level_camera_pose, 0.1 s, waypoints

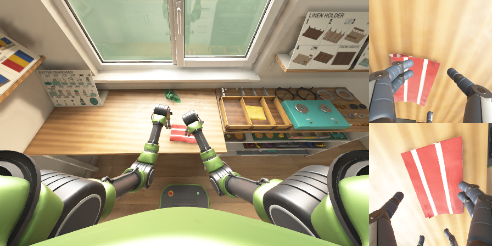R 38 788 451, -5 100 0, -24 -1 -97, 110, tips 0 -64 145, 12 63 146, -12 63 146. L -116 788 492, 7 100 -4, -4 4 100, 67, tips 0 42 145, 12 -42 146, -12 -42 146. Base. Head 0 58. Camera 1646, 0 85 53, 100 0 0
R509697363495600500476499403110t500500500i500500500m500500500 L471697373507600496496504600067t500500500i500500500m500500500 B500500500 E500500

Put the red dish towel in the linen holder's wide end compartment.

R510697363495600501469499405110 L469696372507600497496504600067i500499501 E501500
